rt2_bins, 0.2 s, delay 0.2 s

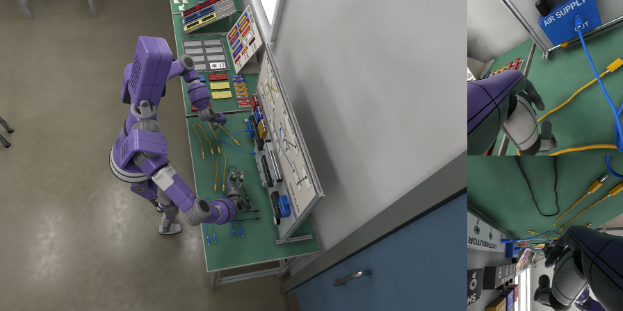R 456 -150 146, 52 76 39, -32 60 -73, 6, tips 18 32 106, 18 62 107, 6 44 74, -10 41 66. L 406 229 36, -3 5 -100, -88 -48 1, 10, tips 17 -29 106, 18 -66 107, 6 -43 74, -10 -40 66. Base. Camera 153 -886 1576, 17 50 -85, 98 -19 8

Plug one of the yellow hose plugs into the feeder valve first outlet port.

0 128 128 128 128 128 128 237 128 128 128 128 128 128 128 128 128 128 128 128 136 125 126 126 126 128 228 128 128 128 128 128 128 128 128 128 128 128 128 128 128 128
